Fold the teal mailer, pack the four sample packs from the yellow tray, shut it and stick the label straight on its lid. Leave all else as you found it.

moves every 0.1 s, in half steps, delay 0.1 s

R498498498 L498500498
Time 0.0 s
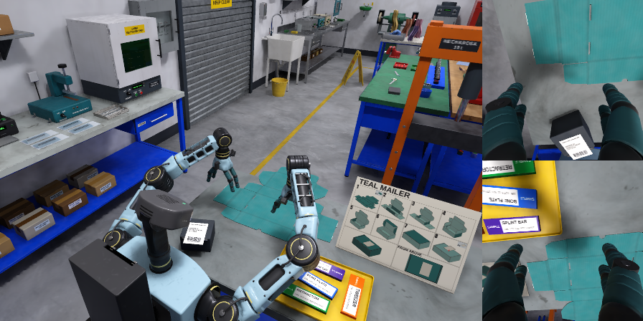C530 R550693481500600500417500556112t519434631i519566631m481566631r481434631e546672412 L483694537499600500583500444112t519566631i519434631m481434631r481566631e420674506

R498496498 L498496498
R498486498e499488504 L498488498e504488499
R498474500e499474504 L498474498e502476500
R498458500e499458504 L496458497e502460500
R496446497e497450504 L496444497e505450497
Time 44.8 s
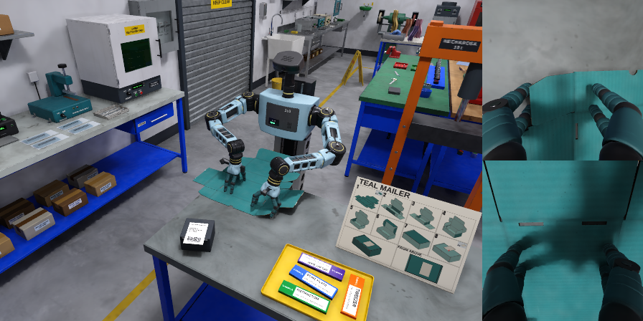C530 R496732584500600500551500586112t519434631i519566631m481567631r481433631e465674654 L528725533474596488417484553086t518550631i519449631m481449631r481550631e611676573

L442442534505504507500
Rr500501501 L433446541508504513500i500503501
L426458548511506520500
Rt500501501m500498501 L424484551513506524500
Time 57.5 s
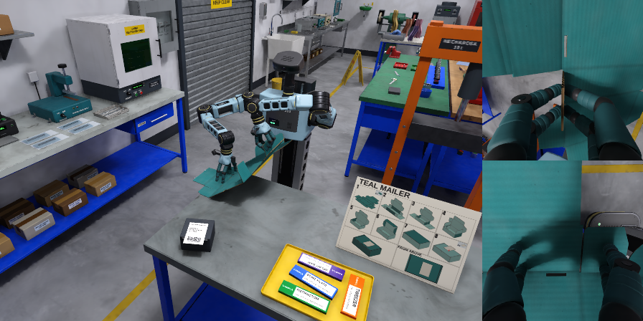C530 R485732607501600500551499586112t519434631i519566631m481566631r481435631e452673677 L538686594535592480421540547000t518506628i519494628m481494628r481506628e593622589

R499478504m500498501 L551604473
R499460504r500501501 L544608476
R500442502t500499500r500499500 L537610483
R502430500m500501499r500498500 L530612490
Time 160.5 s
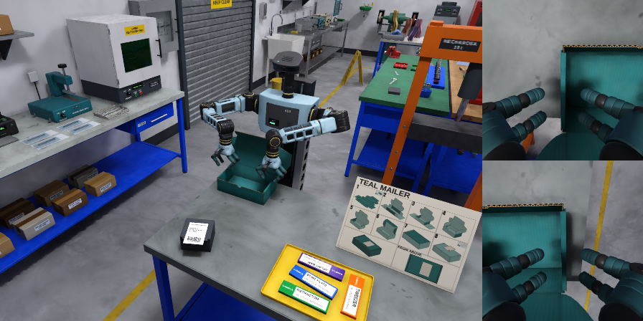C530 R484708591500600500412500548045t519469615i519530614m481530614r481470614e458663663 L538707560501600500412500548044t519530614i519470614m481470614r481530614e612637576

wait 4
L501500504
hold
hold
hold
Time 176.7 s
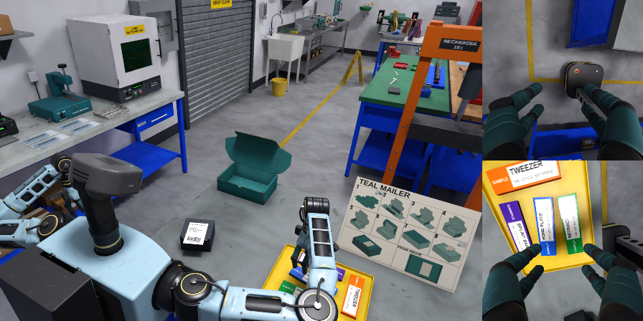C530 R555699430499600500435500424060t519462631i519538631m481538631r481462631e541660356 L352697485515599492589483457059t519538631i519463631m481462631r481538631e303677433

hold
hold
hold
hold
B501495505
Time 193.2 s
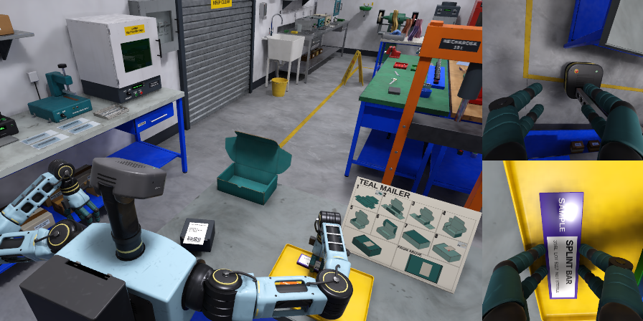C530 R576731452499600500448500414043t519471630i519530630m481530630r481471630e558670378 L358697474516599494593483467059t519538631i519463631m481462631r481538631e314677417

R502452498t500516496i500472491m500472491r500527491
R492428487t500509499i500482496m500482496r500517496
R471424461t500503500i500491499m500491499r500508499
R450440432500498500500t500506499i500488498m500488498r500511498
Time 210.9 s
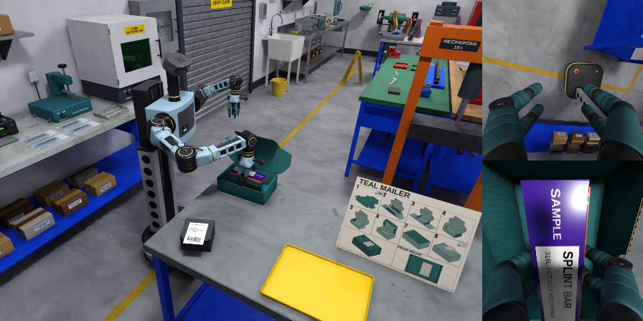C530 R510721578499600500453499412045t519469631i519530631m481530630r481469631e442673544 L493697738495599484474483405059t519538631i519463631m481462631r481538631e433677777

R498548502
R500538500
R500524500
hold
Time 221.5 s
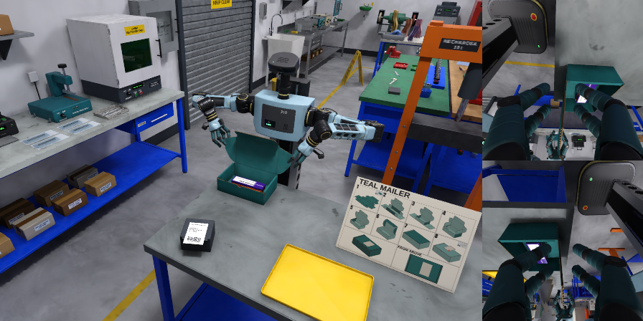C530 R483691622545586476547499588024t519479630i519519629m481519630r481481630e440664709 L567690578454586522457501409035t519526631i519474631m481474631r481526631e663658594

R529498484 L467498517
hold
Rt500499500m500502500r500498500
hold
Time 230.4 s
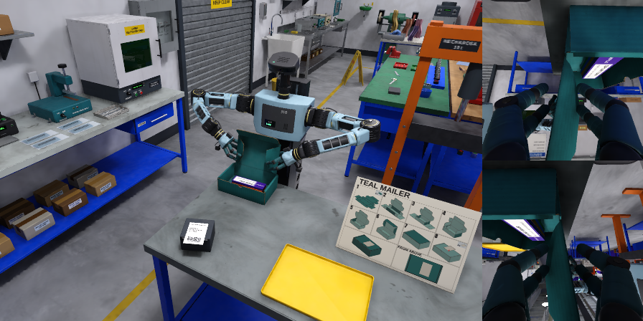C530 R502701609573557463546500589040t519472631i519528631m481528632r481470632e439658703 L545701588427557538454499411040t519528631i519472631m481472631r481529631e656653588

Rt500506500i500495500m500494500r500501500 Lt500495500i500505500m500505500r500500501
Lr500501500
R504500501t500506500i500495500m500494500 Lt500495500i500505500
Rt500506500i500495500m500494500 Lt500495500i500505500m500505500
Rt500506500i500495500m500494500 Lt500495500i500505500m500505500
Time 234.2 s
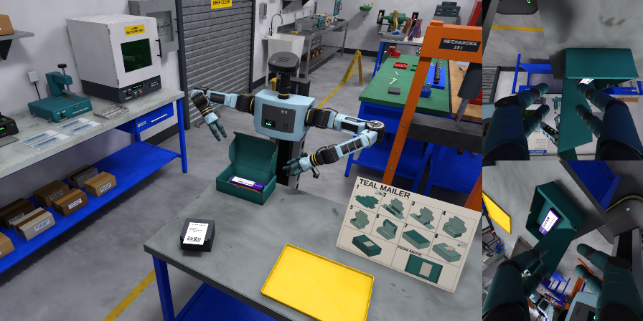C530 R478677617550577461481554582040t519472631i519528631m481528631r481471631e441656712 L563701576427557538453499412041t519528631i519472631m481472631r481528631e666660597

R510394512438434578500e505472505
R513396510438434578500
R523402508440436574500
R561428485453450560500
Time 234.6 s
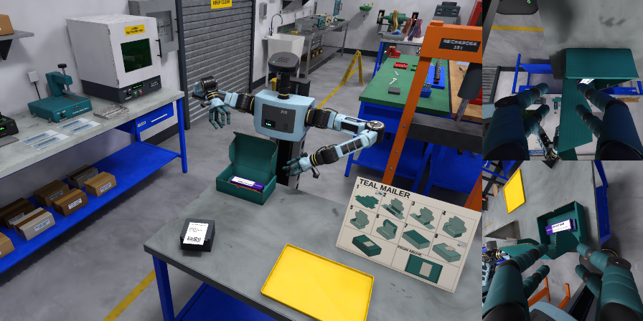C530 R480658618530579446425554539040t519472631i519528631m481528631r481471631e442651712 L563701576427557538453499412041t519528631i519472631m481472631r481528631e666660597

R603458461465464543500
R636488442478480525500
R652506432e511420397
R656516428493496503500e526412383
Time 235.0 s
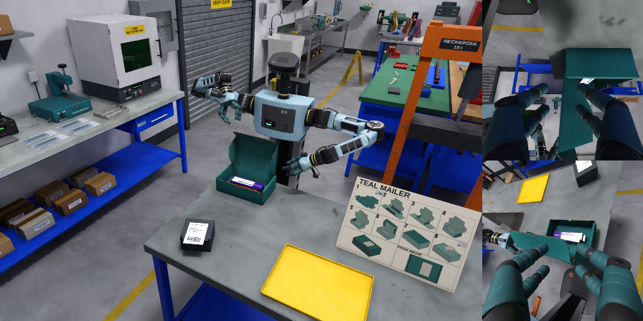C530 R498653610523575438411542518040t519472631i519528631m481528631r481471631e442641700 L563701576427557538453500412041t519528631i519472631m481472631r481528631e666660597

R648520433494500499500
R606518453
R558510476496500497500
hold
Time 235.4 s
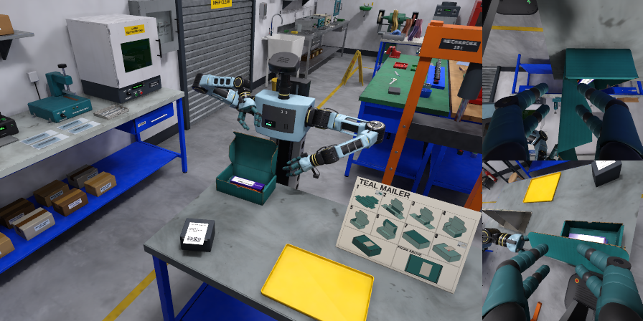C530 R518656601522574437410541517040t519472631i519528631m481528631r481471631e448630685 L564701575427557538453500412041t519528631i519472631m481472631r481528631e666660597

hold
hold
hold
hold
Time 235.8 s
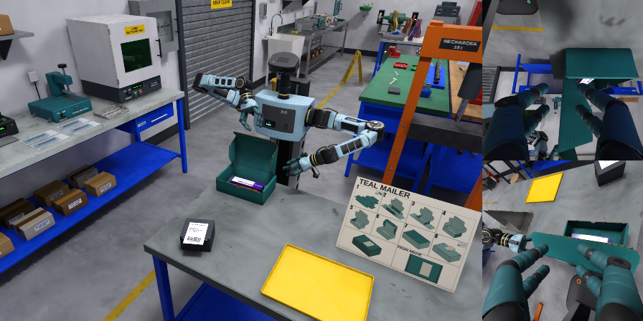C530 R518656601523574436411542517040t519472631i519528631m481528631r481471631e448630684 L563701576427557538453499412041t519528631i519472631m481472631r481528631e666660597

hold
R499500504
hold
hold
R499498504
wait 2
R488528488498500502500t500505500i500495500m500494500r500505500 L500498502490498502500t500512500i500488500m500488500r500512500
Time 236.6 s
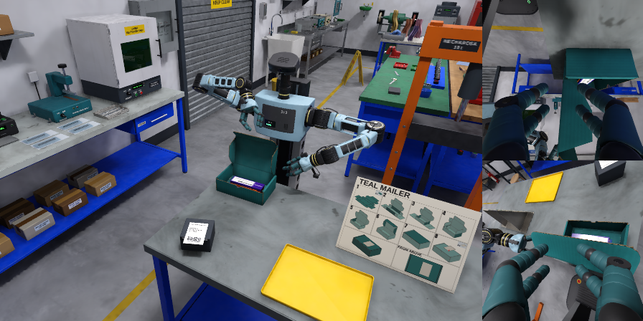C530 R518656601523574437411542517040t519472631i519528631m481528631r481471631e448630685 L563701576427557538453499412041t519528631i519472631m481472631r481528631e666660597

R478554472493500503500 L500498500479498505500t500524500i500476500m500477500r500524500
R475560466498500502500t500505500m500494500r500505500 L498496498471496508500t500533500i500466500m500466500r500534500
R476546468502500498500t500505500i500495500m500494500r500505500 L498496498467496507500t500526499i500471499m500471499r500529499
R478530468513500494500t500505500i500496500m500494500r500505500 L499496496467496507500t500516499i500482499m500482499r500518499
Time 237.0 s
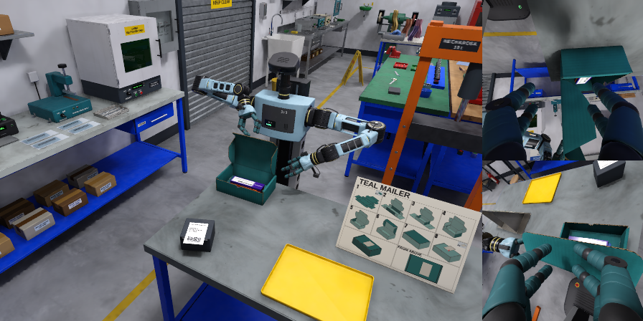C530 R515664596523573436411542516028t519478631i519523631m481521631r481477631e446634683 L563701575425559529455486412102t519560632i519442632m481442632r481558632e668661600

R476520460518500489500t500505500i500496500m500494500r500505500 L499498496467496507500m500492499
R472520447522500487500t500505500i500496501m500495500r500505500 L499498496467496507500
R465522436522502487500t500505500i500496501m500495500r500505500e509508453 L499500496466496509500
R462528428522502489500t500505500i500496500m500496500r500505500 L498500498466496509500
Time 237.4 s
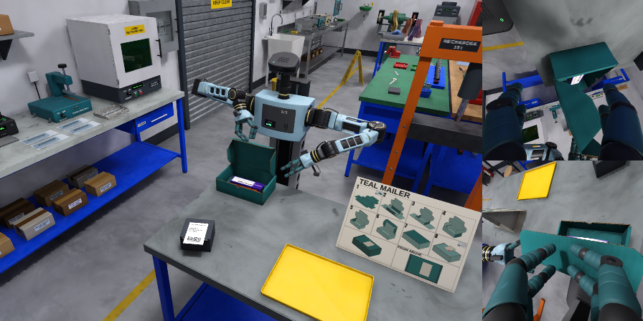C530 R510668588528579445413545521017t519484631i519517631m481513631r481483631e447636677 L563701574422560516458467416112t519567631i519434631m481434631r481566631e671663604

R459534421522500489500t500505500i500495500r500505500 L498500498466496509500
R458542419522500487500t500504500i500495500r500505500 L498498498467498507500
R457550421522500487500t500501500i500497500m500502501r500502500 L497498495467498507500
R459558425522502487500t500507497i500490496m500492497r500510496 L497498495467496507500
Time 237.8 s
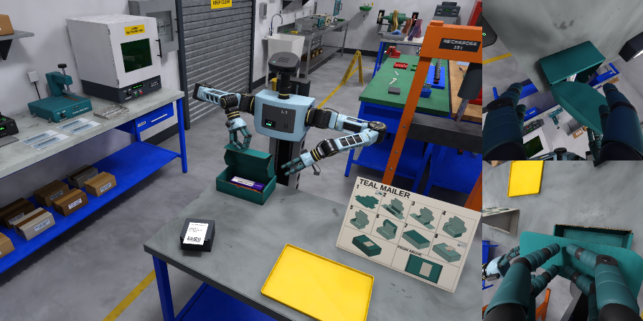C530 R504674575534584457417548528007t519489631i519512631m481508630r481488631e449639666 L563701573419558503461449423112t519567631i519434631m481434631r481566631e673665608

R462564432522502489500t500514493i500480490m500481491r500521490 L498498498466496509500e510516526
R467564438520502489500t500517492i500476487m500478488r500524487 L498498498466496509500
R473560449518502491500t500496502i500504502m500507503r500498501 L498498500469498507500
R483542467r500498502 L498498500477498505500
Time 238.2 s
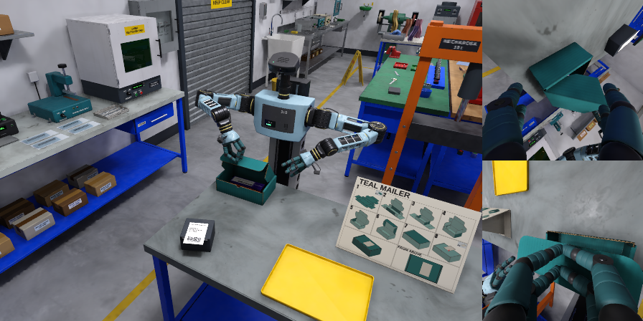C530 R499683565539586467420549534000t519495629i519506628m481502628r481492629e453643657 L562701572417555492465436432112t519567631i519434631m481434631r481566631e675667612

hold
R496508497500500500500m500507503
Ri500501501m500507503
hold
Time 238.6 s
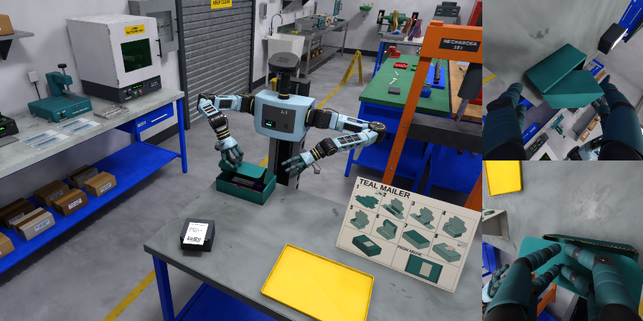C530 R497687562540586470421549535003t519490631i519510631m481506629r481490631e455647653 L562701572416553487466430437112t519567631i519434631m481434631r481566631e675668614

Rm500508503
Rm500509503
Rm500509504
Rm500509504 L497500504
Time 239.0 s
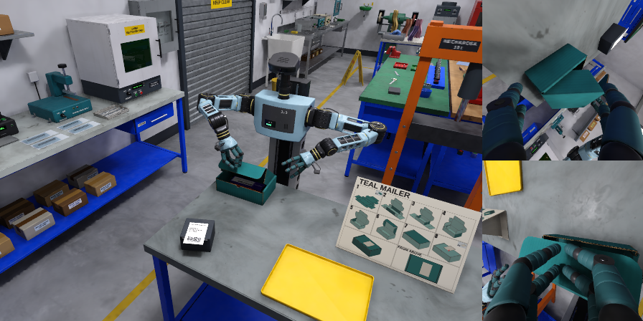C530 R497687562540586469421549535004t519490631i519510631m481508630r481490631e455647653 L562701572416553487466430437112t519567631i519434631m481434631r481566631e675668614

hold
Rm500508503
Rm500507502
hold
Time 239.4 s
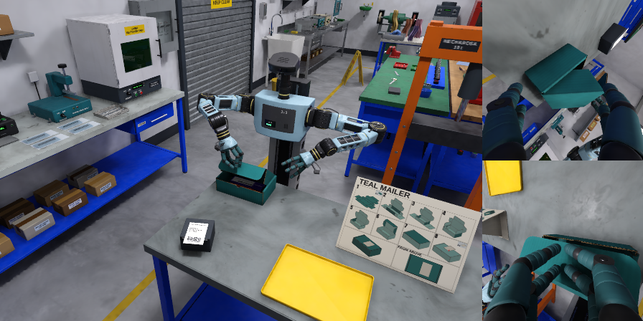C530 R497687562540586469421549535004t519490631i519510631m481510632r481490631e455647653 L562701572416553487466430437112t519567631i519434631m481434631r481566631e675668613

hold
L447498527
Rm500506501 L396500549502500498500
R497500504 L354500571
Rm500505501 L340496585e362432342
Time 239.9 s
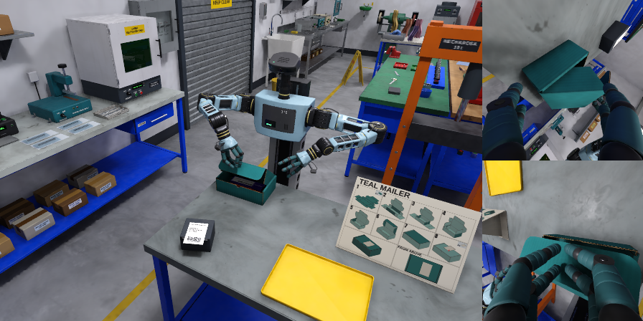C530 R497687562540586469421549535004t519490631i519510631m481511632r481490631e455647653 L553701575417554487466431436112t519567631i519434631m481434631r481566631e668662600

L339492591502502502500
Rm500504501 L343490590
L359500576497500506500e328500407
R498500500m500503501 L382510559
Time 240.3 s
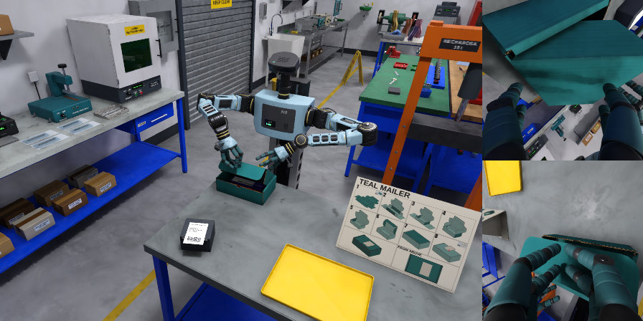C530 R497687562540586469421549535004t519490631i519510631m481512631r481490631e455646653 L530701587417555488464432436112t519567631i519434631m481434631r481566631e648656582

R487508478493500503500m500503501 L420514535502500502500
R475516452487502506500 L456512512512500498500
R464532430483502508500m500502501 L481510495519500493500
R459548421482502509500 L490508488522500489500
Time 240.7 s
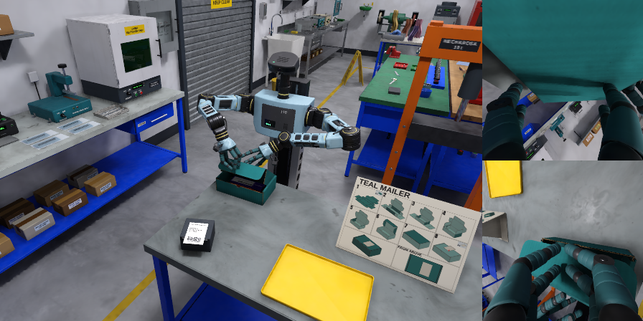C530 R494689557539586466420549534004t519490631i519510631m481513632r481490631e457648650 L513703594417555490464434434112t519567631i519434631m481434631r481566631e628657574

R462568430480502511500m500498500 L492508489520500489500t500499500
R470582445480502511500m500497499 L493506491518500491500
R486584472487502506500m500497499 Lt500499500
R501576496498502500500
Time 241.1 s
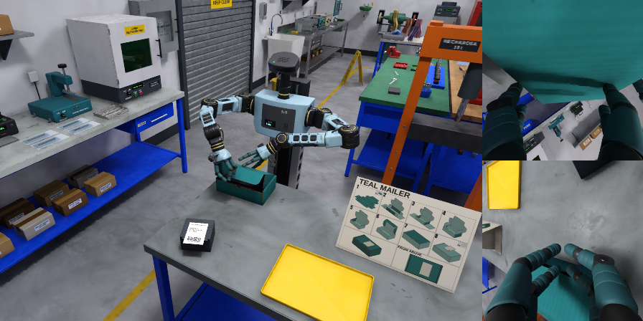C530 R488700546534584458417548530004t519490631i519510631m481512632r481490631e460655645 L512705592420560496461444427112t519566631i519434631m481434631r481566631e626654574

R513552520511502494500 L501498504496500501500
R521530534522500489500 L503496509489500506500
R524510542526500486500m500499500 L504494513480500511500
R525502546526500486500 L506490515474500514500e506522499
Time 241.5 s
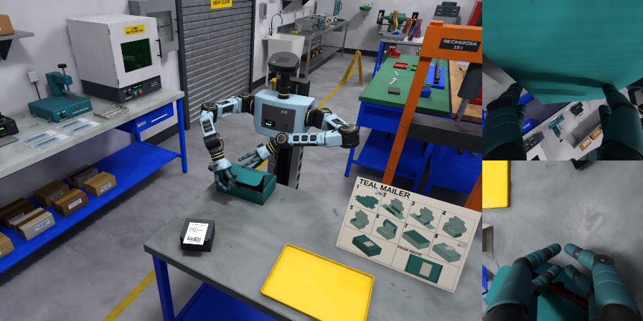C530 R490709547536585461419549532004t519490631i519510631m481511631r481490631e460658645 L512705592420560495461442428112t519566631i519434631m481434631r481566631e626654574

R523496546522500487500 L506492515476500513500e506524499
R520492541518500491500e498490502 L504492513480500511500e502518498
R517492535513500494500m500499499
R514492528509500495500 L501498506
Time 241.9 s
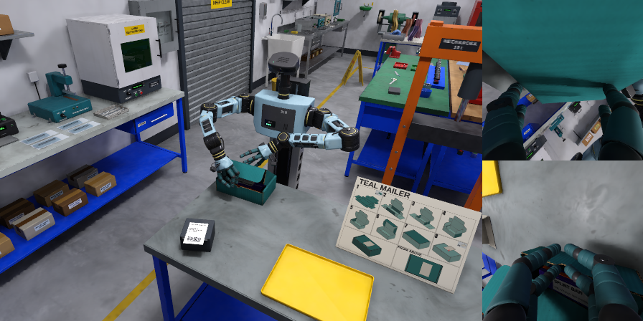C530 R494709555543587474423550539004t519490631i519510631m481510631r481490631e459657646 L513703594416552487466430438112t518566631i519434631m481434631r481566631e628659573

R511494520
hold
R503496507502500500500
Rr500500499
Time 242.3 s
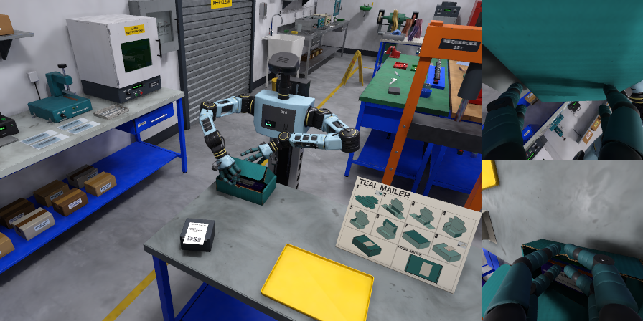C530 R495708558545587477423550540004t519490631i519510631m481510631r481490631e459656647 L514702595415550485468428439112t518567631i519434631m481434631r481566631e628659573

Lt502498501
hold
R500498502m500500501 L495504495507502495500
R499502504496500501500 L490508488516500490500t502497501
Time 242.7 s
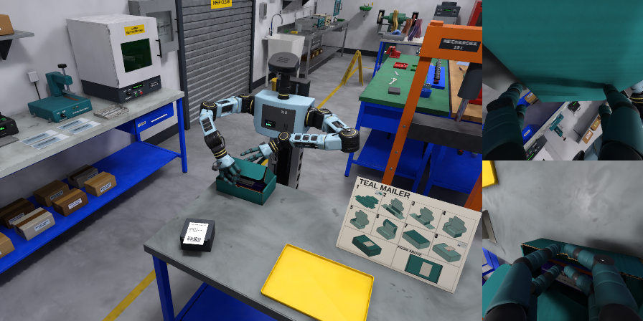C530 R495708558545587478423550541004t519490631i519510631m481510631r481491631e459656646 L514702595415550485468428439112t518567631i519434631m481434631r481566631e628659573

R499504504493500503500 L486510486522500487500
R499504506r500499501 L486510486526500486500t502498501
R499502504495502503500 L490508488526500486500
R501500504493502503500 L492510489526500486500
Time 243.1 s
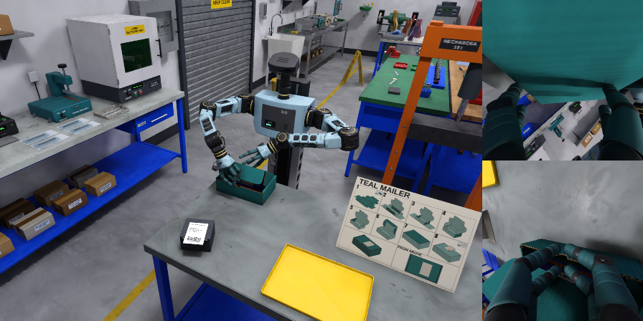C530 R495709558544587476423550539004t519490631i519510631m481511632r481490631e458656648 L512704592418557491464437432112t519566631i519433631m481434631r481566631e626655573

R500502502 L492510489526500486500
R498502500m500499499 L491510491524500487500i500501500e482464501
R497500495 L493510491522500487500
R495498491500500502500 L495510493520502489500
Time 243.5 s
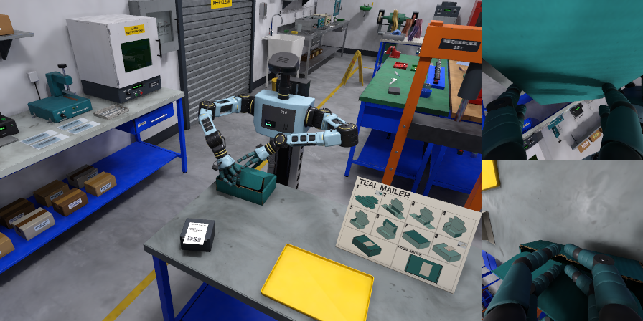C530 R495709558542586473422550538004t519490631i519510631m481511632r481489631e457656648 L511706590422563499460450424112t520565632i519433631m481434631r481566631e623650574

R487492490m500499499 L497508495522500489500t499500500
R476488486 L497508495522500489500
R454474497 L496510497522500487500t499500500e480484501
R427458515 L496512497522500487500
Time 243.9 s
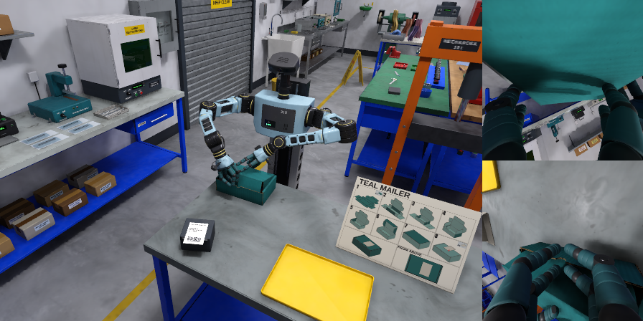C530 R492708556542587474422549538004t519490631i519510631m481509631r481489631e458656647 L511707589426567507457462418112t518566631i519434631m481434631r481566631e621647574

R404438544 L496512497524500487500t501500500
R392422571m500501501 L496514497524500487500
R389424593 L498514500524502487500
R391438609 L498514500524502487500
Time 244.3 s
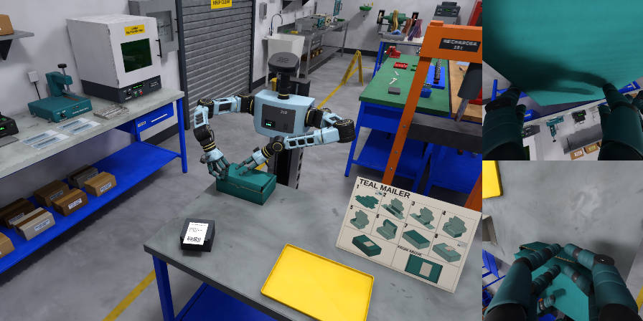C530 R479700561542587473422549538004t519490631i519510631m481510631r481489631e453654653 L510709589431570515455474415112t518566631i519434631m481434631r481566631e620648574

R410460600 L498512500522500489500
R446480567
hold
L502502500
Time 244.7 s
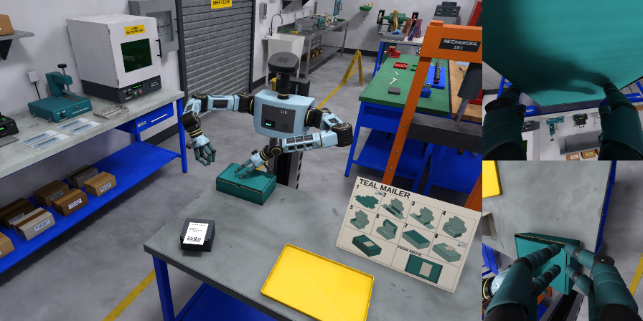C530 R463692577542587472422550538004t519490631i519510631m481511631r481489631e445652669 L509711588435572524453487412112t519567631i519434631m481434631r481566631e618652573

R500498502 Lt500498501
hold
hold
R471500548500494502500t500494500i500506500m500505500r500495500 L505478509498500502500t500493500i500506500m500506500r500494500
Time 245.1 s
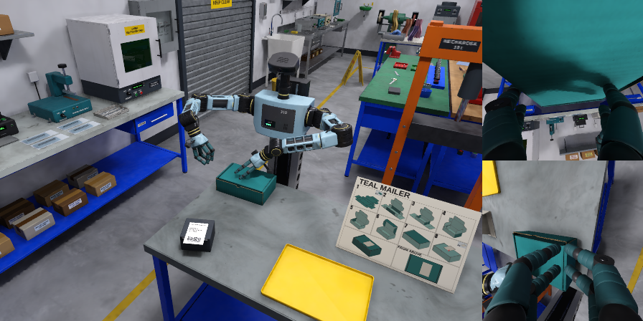C530 R463692577542587473422549538004t519490631i519510631m481511631r481489631e445652669 L510711588435572524453488412112t519567631i519434631m481434631r481566631e618653573

R438500592499490506500t500485500i500515500m500515500r500486500e476498577 L508452515493502503500t500487500i500512500m500512500r500488500
R410502628501488508500r500486500 L512420514491502505500i500512500m500512500r500489500
R400502641502488510500 L517406509487506506500t500489500i500511500m500511500r500489500
R400504643506488513500 L525426480472528510500t500489500i500511500m500511500r500489500
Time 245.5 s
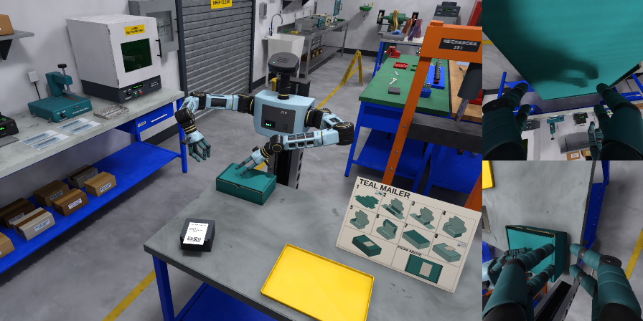C530 R452692591540588475419547534029t519477631i519522631m481523632r481478632e440652684 L511703590434572522453484413093t519554631i519445631m481445631r481555632e622648574

R402506639510490514500 L536460449453556515500t500489500i500511500m500511500r500489500
R402506639512490516500 L546484424440578519500t500489500i500511500m500511500r500490500
R401504637514492516500 L552492411436588523500t500489500i500511500m500511500r500490500
R401502635516494517500 L553492405438592523500t500489500i500511500m500511500r500490500
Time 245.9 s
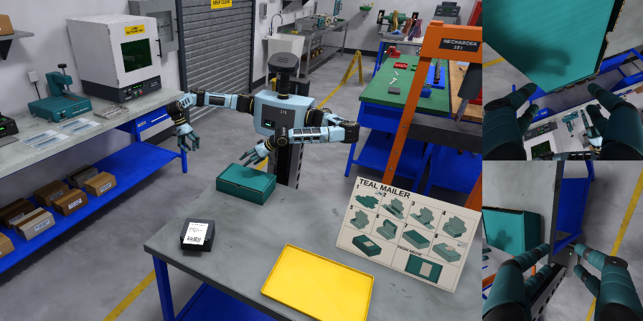C530 R435693614534592480413539531034t519475631i519525631m481525632r481475631e439655699 L516696581435572523432459439067t519541631i519457631m481457631r481543632e628653574

R403502633516496517500 L551490402440594523500t500488500i500512500m500512500r500489500e505536497
R410504628518496517500 L552490397444598524500t500488500i500512500m500512500r500489500e487528494
R418504617516496515500 L552488393447600527500t500494500i500512500m500512500r500488500e475520494
R443504584513498510500 L555486391451602529500t500495500i500506500m500506500r500494500
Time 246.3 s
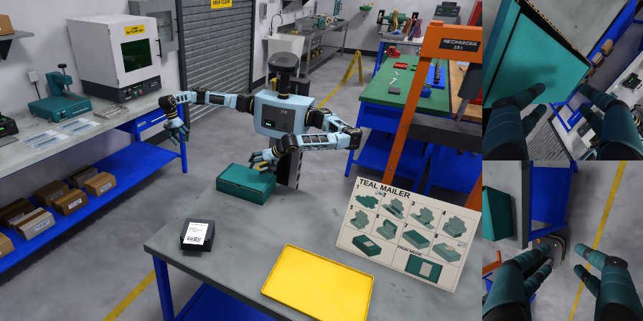C530 R419694636526596488410529532034t519475631i519525631m481525632r481475631e440656709 L524694565441574533421438498040t519526632i519471631m481470631r481531632e628658574

L554484397457596530500i500505500m500505500r500494500
L539486427470570522500t500495499i500505499m500505499r500494499
Lt500499500i500502500m500502500r500497500
R502498502502500502500
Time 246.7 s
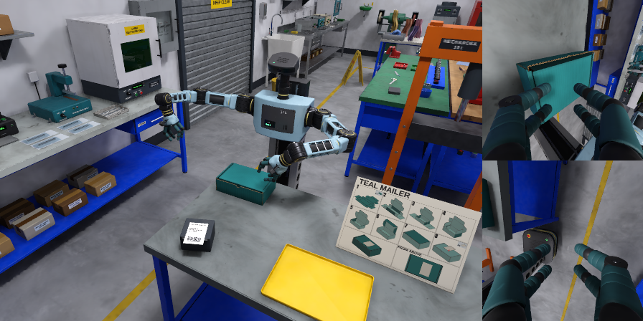C530 R413695643523597492409525532034t519475631i519525631m481525632r481475631e441658711 L532691549449574544443433547029t519522631i519477631m481477631r481524631e621660572

L504498499i500499500
R504498503
hold
hold
